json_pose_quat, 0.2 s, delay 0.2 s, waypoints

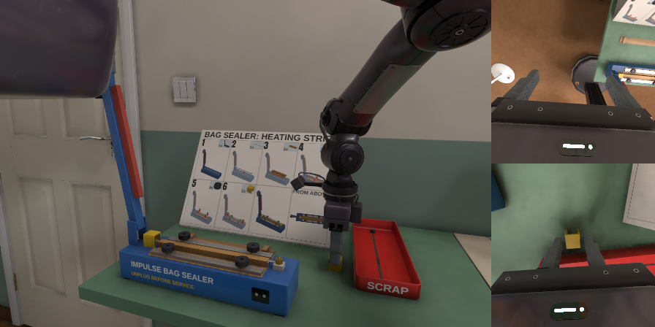R 504 -321 35, 0 0 -100, 100 -1 0, 36. L 494 288 402, 0 0 -100, 0 -100 0, 110. Base. Camera -130 -349 341, 92 33 -18, 34 -94 0
{"right": {"position": [0.504, -0.321, 0.035], "rotation": [0.002, -0.712, -0.702, 0.001], "gripper": 0.036}, "left": {"position": [0.494, 0.288, 0.402], "rotation": [0.000, -1.000, 0.000, 0.001], "gripper": 0.110}, "base": [0.000, 0.000, 0.000]}

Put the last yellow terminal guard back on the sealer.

{"right": {"position": [0.503, -0.320, 0.029], "rotation": [0.001, -0.712, -0.702, 0.000]}}
